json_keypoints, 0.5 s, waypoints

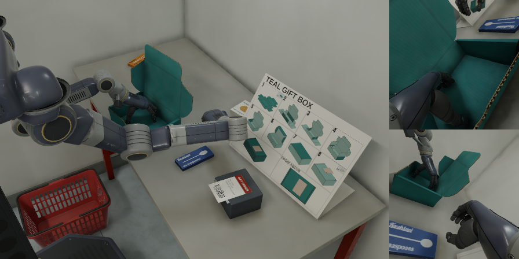R 602 -163 889, 11 32 -94, 30 89 34, 30, tips 15 25 124, 21 69 126, 4 69 125, -13 70 122, -27 72 109. L 486 113 818, 0 0 -100, -94 35 0, 89, tips 15 6 124, 21 -99 125, 4 -99 125, -12 -99 122, -28 -99 105. Base. Camera -60 -914 1774, 47 59 -66, 78 -62 0
{"right": {"points": [589.1, -202.2, 1002.2, 594.4, -185.4, 881.0, 609.3, -141.2, 897.9], "thumb": [15.1, 24.6, 124.2], "index": [21.1, 69.1, 125.6], "middle": [4.0, 69.2, 124.9], "ring": [-12.6, 70.1, 121.6], "little": [-27.4, 71.7, 109.5]}, "left": {"points": [486.1, 112.6, 937.9, 434.6, 131.8, 818.0, 537.2, 93.8, 817.8], "thumb": [14.9, 5.5, 124.3], "index": [21.2, -98.8, 125.1], "middle": [3.7, -98.9, 125.2], "ring": [-12.4, -99.5, 122.0], "little": [-27.7, -99.2, 105.1]}, "base": [0.0, 0.0, 0.000]}

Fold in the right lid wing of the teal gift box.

{"right": {"points": [590.3, -201.2, 1002.6, 595.8, -184.4, 881.3, 610.8, -140.4, 898.2], "thumb": [14.7, 24.4, 123.6], "index": [21.1, 69.4, 124.9], "middle": [4.7, 69.3, 125.1], "ring": [-12.6, 70.4, 121.6], "little": [-27.4, 72.1, 109.7]}, "left": {"points": [485.6, 112.2, 937.0, 434.1, 131.4, 817.1, 537.0, 93.3, 817.0], "thumb": [14.6, 5.7, 124.4], "middle": [4.5, -99.8, 125.4], "ring": [-12.4, -99.7, 122.0], "little": [-27.7, -99.4, 105.2]}}
